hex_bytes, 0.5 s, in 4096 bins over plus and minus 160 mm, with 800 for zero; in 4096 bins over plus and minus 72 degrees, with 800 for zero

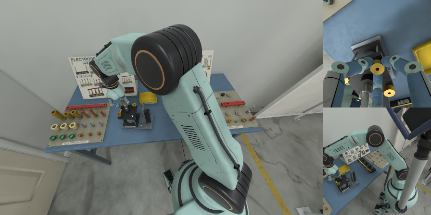R -235 510 391, 1 100 0, 80 -1 60, 18, tips 0 -16 146, 15 8 146, -15 10 146. Base. Head -24 54. Camera 1520, 0 81 58, 100 0 0

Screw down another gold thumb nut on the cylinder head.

80E7FE80A800800800C0F8006E585293889487B6E18C087A800800800800800
